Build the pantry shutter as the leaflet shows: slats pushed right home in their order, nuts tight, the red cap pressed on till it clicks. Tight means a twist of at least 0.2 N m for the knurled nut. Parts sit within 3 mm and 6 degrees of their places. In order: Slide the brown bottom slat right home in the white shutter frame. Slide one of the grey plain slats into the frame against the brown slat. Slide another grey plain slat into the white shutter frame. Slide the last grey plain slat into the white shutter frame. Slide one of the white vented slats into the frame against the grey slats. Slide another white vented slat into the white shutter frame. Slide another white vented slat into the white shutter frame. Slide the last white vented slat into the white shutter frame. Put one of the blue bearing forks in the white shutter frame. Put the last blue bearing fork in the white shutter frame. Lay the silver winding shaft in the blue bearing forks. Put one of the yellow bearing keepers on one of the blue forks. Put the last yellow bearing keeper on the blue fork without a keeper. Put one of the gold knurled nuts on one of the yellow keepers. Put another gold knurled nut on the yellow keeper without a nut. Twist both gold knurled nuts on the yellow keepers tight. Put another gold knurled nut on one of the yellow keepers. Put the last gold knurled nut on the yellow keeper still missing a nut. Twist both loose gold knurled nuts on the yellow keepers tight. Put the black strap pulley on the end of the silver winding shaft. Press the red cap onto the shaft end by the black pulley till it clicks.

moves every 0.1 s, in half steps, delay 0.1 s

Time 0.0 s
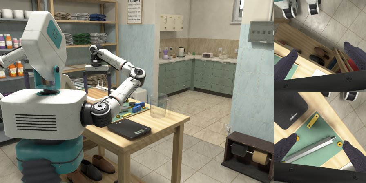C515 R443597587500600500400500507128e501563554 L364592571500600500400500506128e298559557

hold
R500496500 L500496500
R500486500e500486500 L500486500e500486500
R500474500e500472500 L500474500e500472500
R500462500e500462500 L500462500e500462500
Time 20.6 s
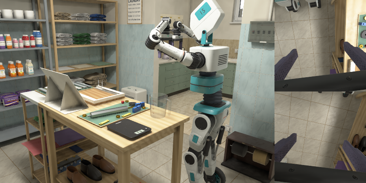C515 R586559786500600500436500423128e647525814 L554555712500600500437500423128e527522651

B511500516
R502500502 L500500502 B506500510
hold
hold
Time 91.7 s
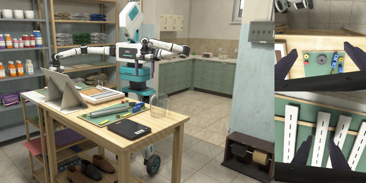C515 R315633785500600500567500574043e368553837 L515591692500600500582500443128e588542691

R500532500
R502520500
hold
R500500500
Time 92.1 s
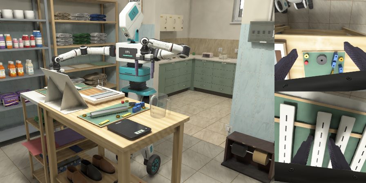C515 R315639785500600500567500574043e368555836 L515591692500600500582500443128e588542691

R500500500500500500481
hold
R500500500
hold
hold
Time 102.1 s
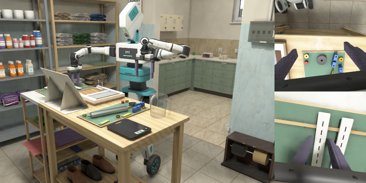C515 R356634787500600500430501429043e376555858 L515591692500600500582500443128e588542691

R500524500
R500508500
hold
R500500500500500502482
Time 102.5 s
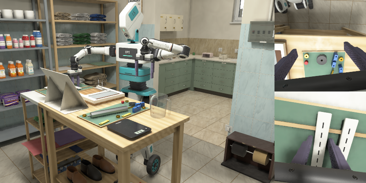C515 R356639787500600500430501429043e375556858 L515591692500600500582500443128e588542691

hold
hold
hold
hold
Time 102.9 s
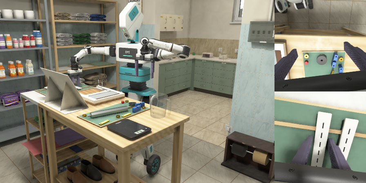C515 R356639787500600500430500429037e375556858 L515591692500600500582500443128e588542691

hold
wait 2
R500486500500500500490
R502470500
R506460497500492500500
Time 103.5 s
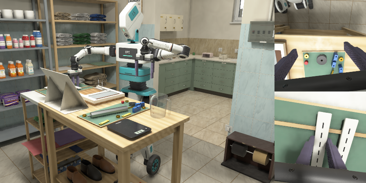C515 R356638787499600500430500429032e376556858 L515591692500600500582500443128e588542691

R511454493500482498500
R519444488500472498500
R526436483500466500500
R532434480502464500500
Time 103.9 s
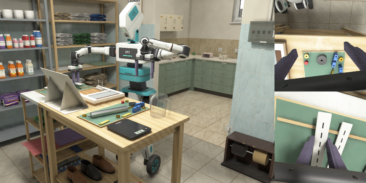C515 R358627785500600500439500420032e376555858 L515591692500600500582500443128e588542691

R536436480502464500500
R539436475500462500500
R543438475500462500500e491482473
R545442473502464500500e486478467
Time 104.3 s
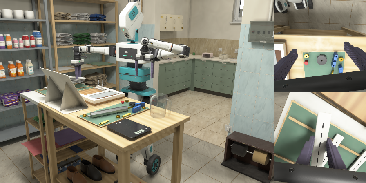C515 R367611780499600500467499405032e374552854 L515591692500600500582500443128e588542691

R547446470502464498500e486478463
R551450468500462498500e487476461
R554456465500462500500
R560470463500462500500
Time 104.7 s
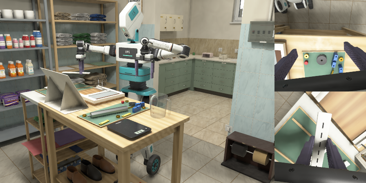C515 R376601774500600500492500400032e371548848 L515591692500600500582500443128e588542691

R564486460500464498500
R560512463500464498500
R554536465500462500500
R543554473500462500500
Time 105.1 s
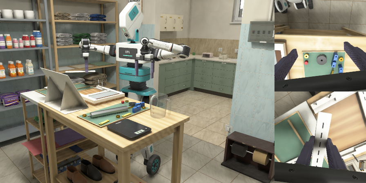C515 R390598766500600500520501402032e369544837 L515591692500600500582500443128e588542691

R532566480500464500500
R523574487500464498500
R515576490498462498500e499516488
R509572493498464500500e497516494
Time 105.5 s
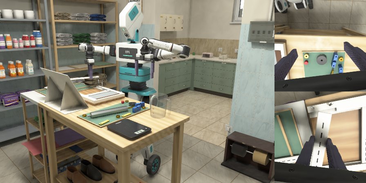C515 R397612761500600501547501412032e367548829 L515591692500600500582500443128e588542691

R505564495498468500500
R504554500500474500500
R500542500500482500500
R500522500498490500500
